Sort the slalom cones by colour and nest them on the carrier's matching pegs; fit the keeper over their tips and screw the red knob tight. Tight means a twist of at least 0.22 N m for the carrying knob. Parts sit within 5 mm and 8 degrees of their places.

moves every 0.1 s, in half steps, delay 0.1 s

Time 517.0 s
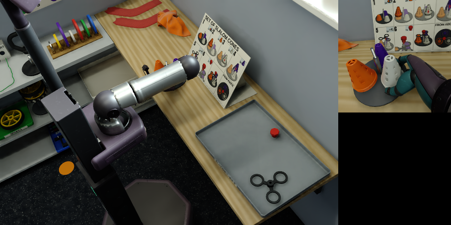C549 R448850605493574566598493519070t516503625i524587625m506590625r490541560l479540555e482758529

Rt500504500i499498500
Rt500501500i500499500m500499500
Rt500499500i500501500m500501500
Rt500497500i500504500m500504500
Rt500495500i500506500m500506500
Rt500490500i500510500m500509500r500500502l500500502
Rt500493500r500499503
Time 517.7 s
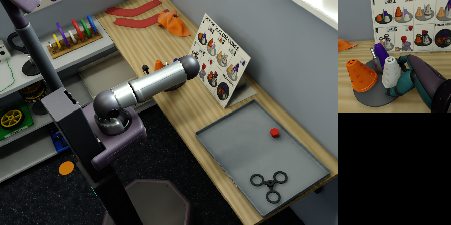C549 R448850605493574566598493519080t516499625i524592625m506595625r490541561l479540555e482758529

Ri500506500r500498503l500499502
Rr500499503l500500502
hold
Rl501500502
Rr500500501
hold
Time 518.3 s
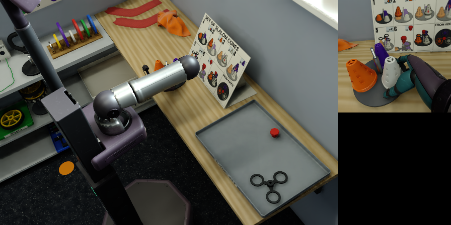C549 R448850605493574566598493519092t515493625i524600625m506600625r490540566l479539560e482758529

hold
R500496497
R500492494
R504484490
R505478486
R505470483
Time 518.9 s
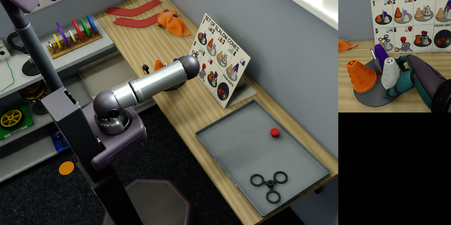C549 R449847603493574567598493518092t515493625i524600625m506600625r490540566l479539560e482756528

R501464477
R505456473
R508454467500498500500e513460464
R512450462498498499500e514454457
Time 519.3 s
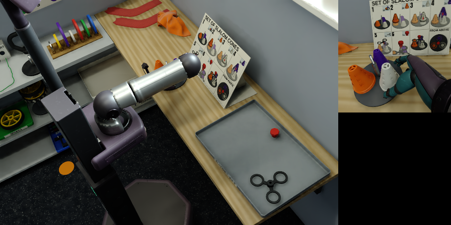C549 R449841599492574566598493519092t515493625i524600625m506600625r490540566l479539560e484750524

R517450454496496499500
R522452442493496499500
R529452430490494499500
R539456420486492498500
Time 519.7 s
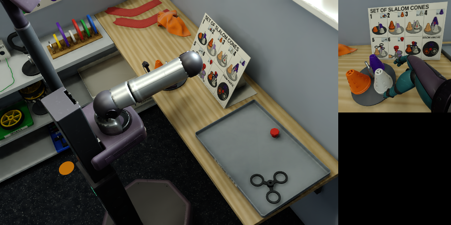C549 R453833590491577563598493521092t515493625i524600625m506600625r490540566l479539560e486738514

R547458413483492498500t500506500i500493500m500494500
R554462409483492498500t500512500i500487500m500488500
R556468406483492498500i500488500m500488500e473402391
R558474407483492498500t499510500i500488500m500488500e465412395
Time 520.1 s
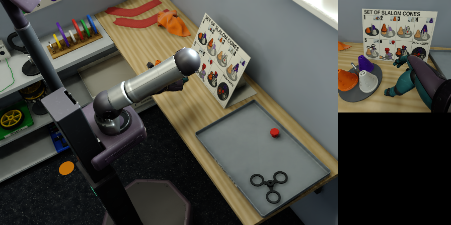C549 R462826575489583555596495527071t516504625i524589625m506590625r490540566l479539560e483720497

R558482410484492497500t499510500i500495500m500495500
R560488414486492495500t500504500i500495500m500495500
R561496412487494497500t500503500i500497500m500496500
R564500409487494497500t500498500i500499500m500499500
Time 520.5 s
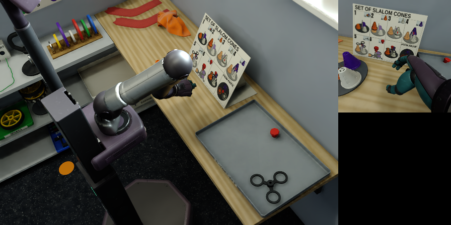C549 R472824559489588547595495531056t515511625i524581625m506582625r490540566l479539560e476709481

R566502406487494497500t500504500i500498500m500499500r500501499l500500499
R568502408487494497500t500503500i500499500m500499500r500501500l500500499
R568500411487494497500i500498500m500497500
R567500412488494495500t500500499i499500500m500499500r500500501l500500501
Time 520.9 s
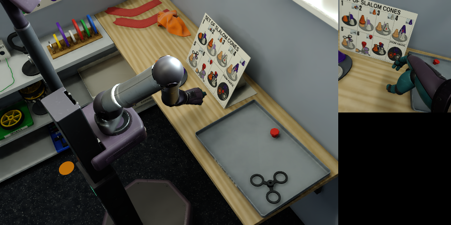C549 R484825543489591539594496535052t515513625i524580625m506581625r490541566l479539559e469703467

R565500411488494495500
R565500408488494495500i500501500e462498422
R566498406487496497500
R566498406488496495500
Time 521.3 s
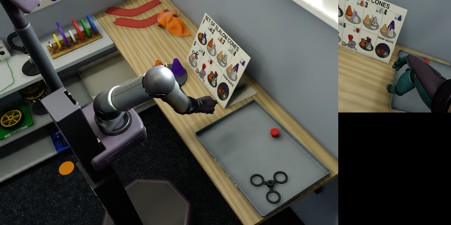C549 R495825527490594532592497539052t515513624i524580625m506580625r490540566l478539560e462702455

R566498409488494495500
R566498409490494496500
R566496409488494495500
R566496406488494495500
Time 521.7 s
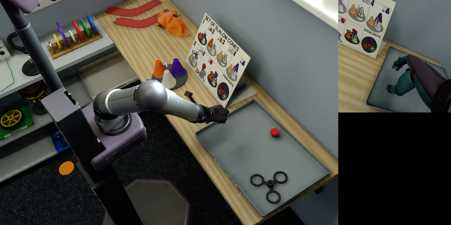C549 R507825510491596525591497542053t515513624i524581625m506580625r490541566l478539560e456705443

R566498406488494495500
R565500405488496495500
R565500408488496495500
R564498409488496495500
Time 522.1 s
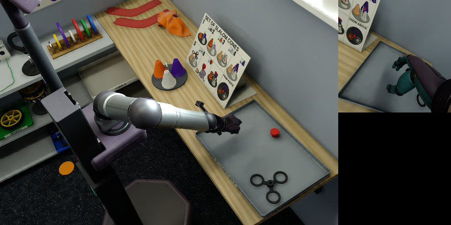C549 R519825494493598518589498545053t515513624i524581625m506580625r490541566l478539560e451711432

R565498408488494495500
R566500409488494495500
R567502412488494495500
R565500414488494495500
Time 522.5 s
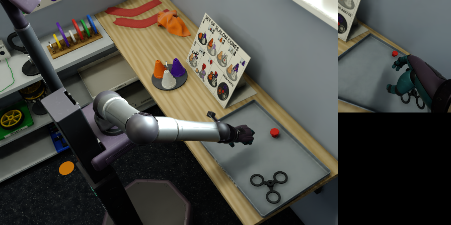C549 R530825477495599511587499548053t515513624i524581625m506580625r490541566l478539560e448720424

R564500415488494492500
R561500415490496494500
R558504418490496494500
R553512424491496495500
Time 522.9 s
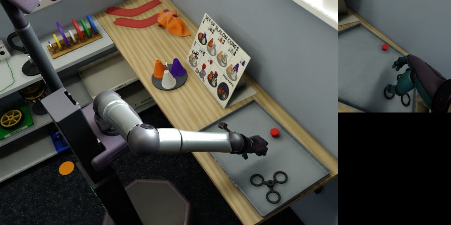C549 R541826462498600505586499551053t515513624i524581625m506580625r490541566l478539560e449728420

R548520433491496495500
R539528444
R532534454
R525540466497500497500
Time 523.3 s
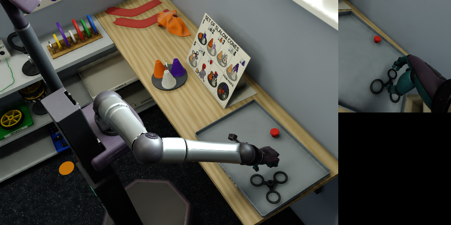C549 R549830451499600501585500553053t515513624i524581625m506580625r490541566l478539560e451737419

R521544473
R517542478
R513540479
R510534482500500500500
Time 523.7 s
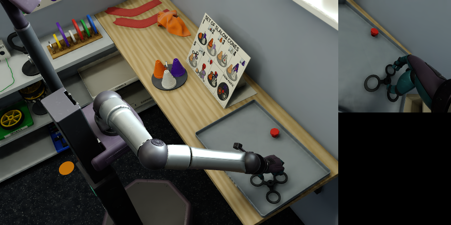C549 R553838446500600500585500553053t515513624i524581625m506580625r490541566l478539560e453745418

R508528488
R505518491
R504510495
hold
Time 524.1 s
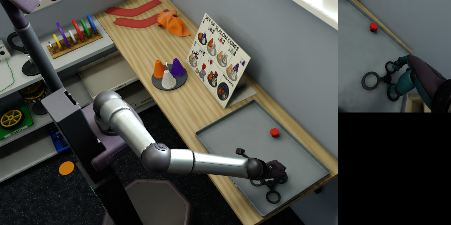C549 R554842444500600501585500553053t515513624i524581625m506580625r490541566l478539560e455749419

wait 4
R497498500
hold
hold
R496500502t500503501i500499500m500499500
R496502502t500508500i500496500m500496499r500500498l501500498
R496508502t500502500i500499500m500499500r500499500l501500500
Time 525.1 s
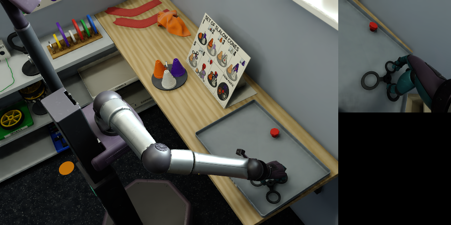C549 R554842444500600500585500553049t515516624i524579625m506579625r490541566l479539560e455749419

R499512502t500506500i500497500m500497500r500500499l500500499
R499518502t500498500i500499500m500499500r500500501l500500501
R497522503m500499500
R497526503
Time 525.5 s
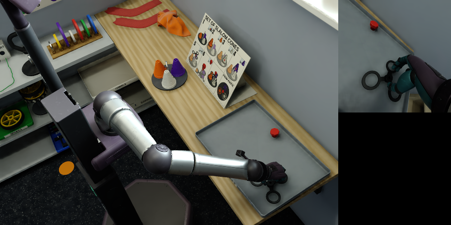C549 R554845444500600500585500553045t515517624i524577625m506577625r490540566l479539560e455751419

R499526502t500499500
R499522502
R497518500
R497512500
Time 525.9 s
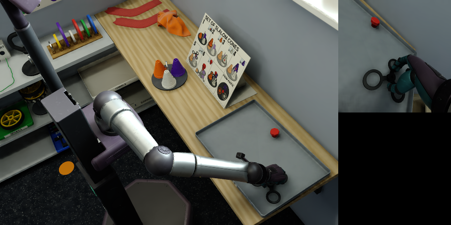C549 R554850445500600500585500553046t515516624i524577625m506577625r490540566l479539560e456754419

R498508499e497516497
hold
hold
hold
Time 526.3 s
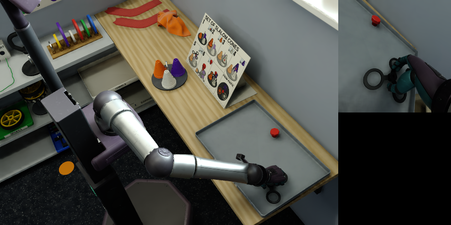C549 R554851444500600500585500553046t515516624i524577625m506577625r490540566l479539560e456756419

Rt500505500i500495500m500495500
hold
Ri500495500m500495500
Rt500504500i500495500m500495500
Ri500495500m500495500
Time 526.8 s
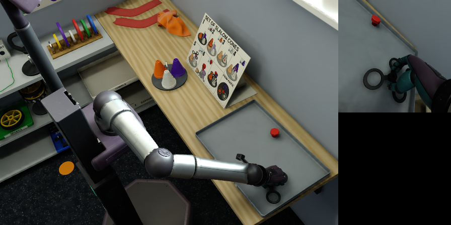C549 R554851444500600500585500553036t515521624i524572625m506572625r490540566l479539560e456756419

Rt500504500i500495500m500495500
Rt500504500i500495500m500495500
Rt500504500i500495500m500495500
Rt500504500i500495500m500495500
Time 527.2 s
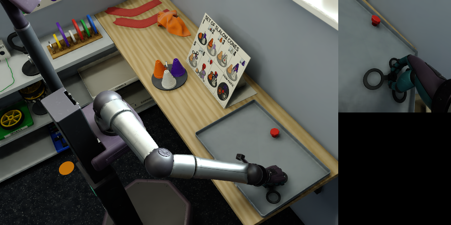C549 R554851444500600500585500553025t515525624i524565626m506565625r490540566l479539560e456756419

Rt500499500i500494500m501500500
Rt500502499i500499499m500499499
Rt500508499i499498499m500497499r500500498l500500498
Rt501509498r500500497l501500497
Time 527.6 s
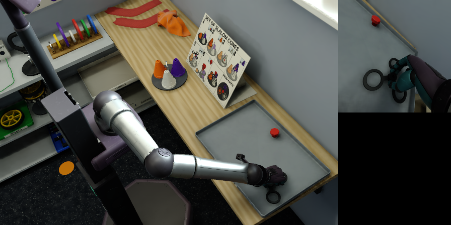C549 R554851444500600500585500553024t515524624i524562625m506564625r490540566l479539560e456756419

Rt501507499
Ri500497499r500500497l501500497
Rt500506499r500500497
Rl500500498
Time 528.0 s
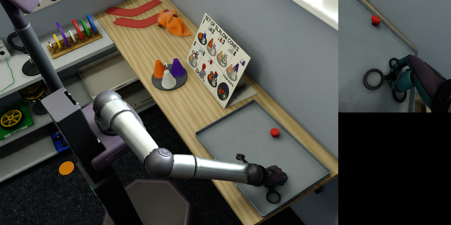C549 R554851444500600500585500553022t515526624i524563625m506564626r490540562l479539556e455756419

Rr500501498l500501498
Rt500508498i499496499m500496498r500501498
R497494503t500509498m500495498r500501498l500501498
R497490503t501510498i499495499r500501497l500501498
R497482503
R496476502m500494498
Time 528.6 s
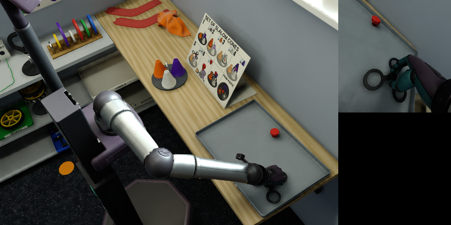C549 R554850445500600500585500553022t515526624i524563625m507564625r490541558l479541552e455755419

R495464506r499501498l500501499
R491454511
R486444522
R479438533
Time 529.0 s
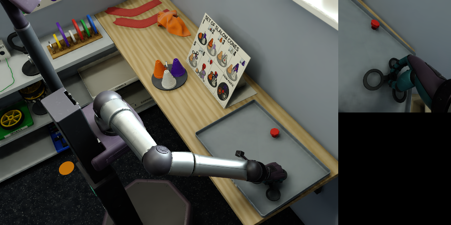C549 R553844446500600500585500553022t515526624i524562625m507563625r490542556l478542551e454749418

R472432550
R466428563
R458428572
R455430578t501512497m499494498r500501500
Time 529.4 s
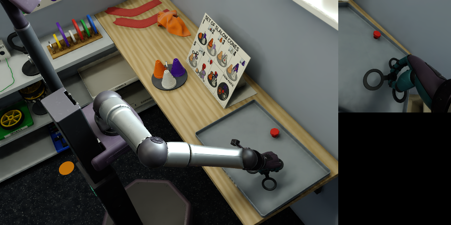C549 R549832454500600500585500553022t515526624i524562625m507563625r490542556l478542551e452734420

R453436581t501513497i499494499
R453444584t501514496i499494498m499493497
R449456586
R445466587t501513497
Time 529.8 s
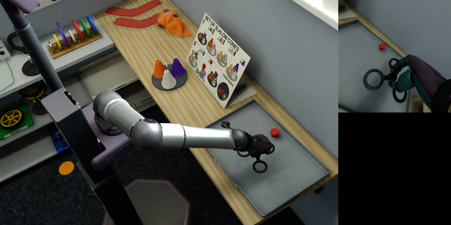C549 R541822468501600500585499553021t515527624i524562626m506563625r490543556l478542551e451718427

R439476593500502500500
R437482596
R437488599
R438492598502502501500
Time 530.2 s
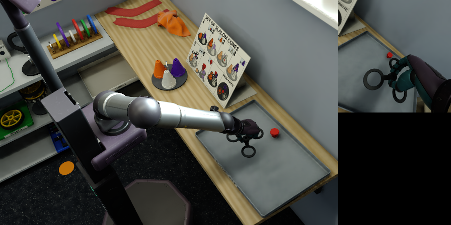C549 R531818485501600500585499552021t515527624i524562625m506563625r490543556l478542551e453704440

R438494598
R437496596499502502500
R434496599499502502500
R433496601
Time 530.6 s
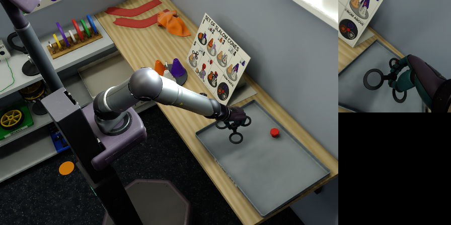C549 R521817502500600500586500551021t515527624i524562625m506563625r490543556l478542551e455693461

R433492598500502500500
R434490596
R435490598500502500500
R436492601500502500500
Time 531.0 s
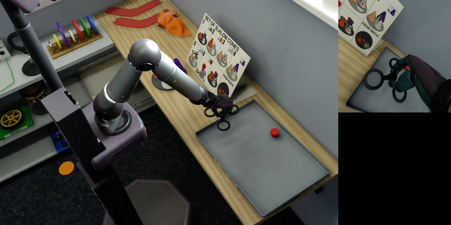C549 R510816519500600500587500550021t515527624i524562625m506563625r490543556l478542551e453686483

R438492600500504500500
R438492598
R437492596
R437492596498502499500
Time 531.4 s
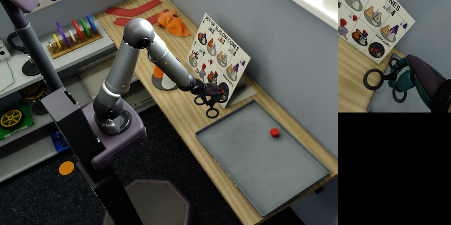C549 R499815537500600500588500548021t515527624i524562625m506563625r490543556l478542551e447682503

R437494596
R438494598500502500500
R438494598500502500500
R440492596t500513497
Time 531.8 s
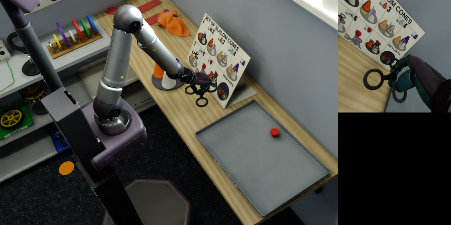C549 R489814554500600500588500547021t515527624i524562625m506563625r490543556l478542551e435682520

R437492596
R437492593500502500500
R439494590
R442498587
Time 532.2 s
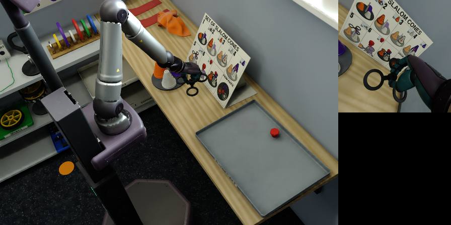C549 R479813571500600500589500546021t515527624i524562625m506563625r490543556l478542551e418684535

R447500581
R451500574501500498500
R456500565
R460502561
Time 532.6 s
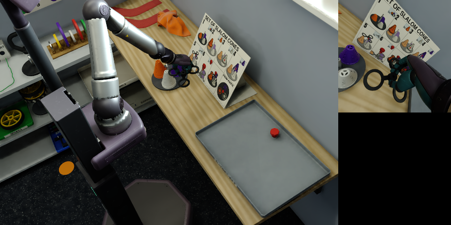C549 R470813585500600500589500546021t515527624i524562625m506563625r490543556l478542551e399691546

R461502559
R463504558
R463504558
R464506556
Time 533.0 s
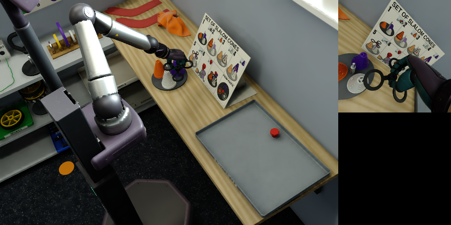C549 R463814596500600500589500545021t515527624i524562625m506563625r490543556l478542551e383701553

R464506553
R465506552
R464506553
R464506553
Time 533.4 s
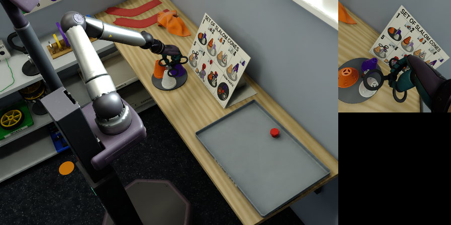C549 R457815606500600500589500545021t515527624i524562625m506563625r490543556l478542551e372711556

R465506552
R469504547e458554508
R474502541
R478502534
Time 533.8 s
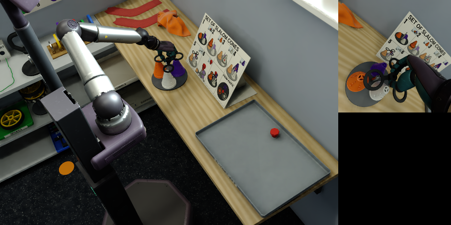C549 R451817615500600500589500546021t515527624i524562625m506563625r490543556l478542551e365720558

R485500524
R490502515
R495500506
hold
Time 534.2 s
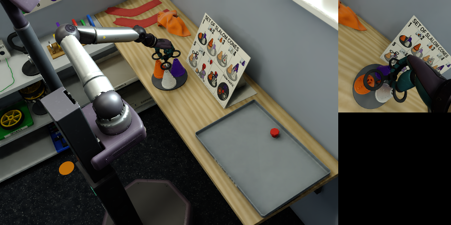C549 R449817620500600500589500545021t515527624i524562625m506563625r490543556l478542551e363723559

hold
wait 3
R502498494
hold
hold
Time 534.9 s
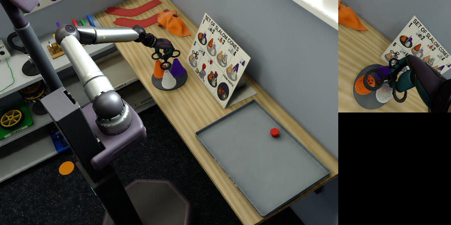C549 R449817620500600500589500546021t515527624i524562625m506563625r490543556l478542551e363723559

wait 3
R498500496
R498502496500502500500
R497504495
R495506496500504500500
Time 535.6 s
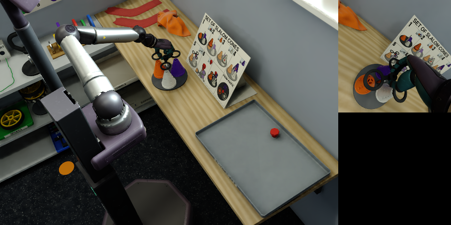C549 R449818620500600500589500545021t515527624i524562625m506563625r490543556l478542551e363724559

R495508496500504500500
R497510497500504500500
R498510496t501514496m501494498
R498506496500502500500
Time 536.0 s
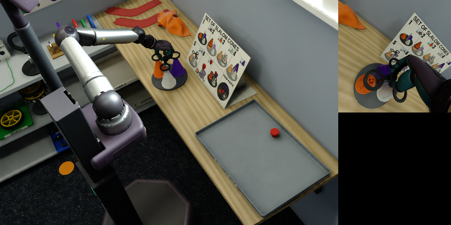C549 R448820619500600500590500543021t515527624i524562625m506563625r490543556l478542551e361726559

R498504496
hold
hold
hold
hold
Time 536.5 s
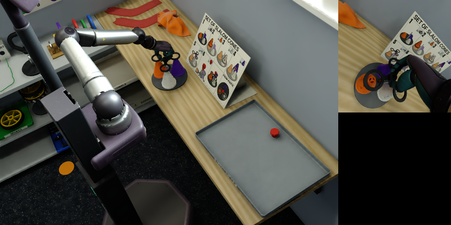C549 R448820619500600500591500542021t515527624i524562625m507564625r490543556l478542551e361726559

hold
R500500497502502501500
R500502497
R503504497
R501508498500502500500t502513496m499493497
R501510498
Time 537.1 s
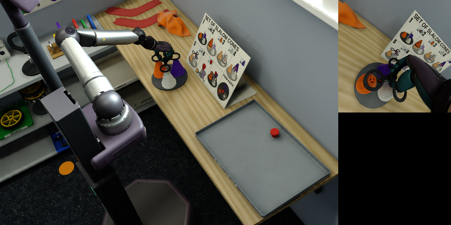C549 R448821619500600500591500541021t515527624i524562625m507564625r490543556l478542551e362727560

R500510497
R500510497
R500510494
R500512494
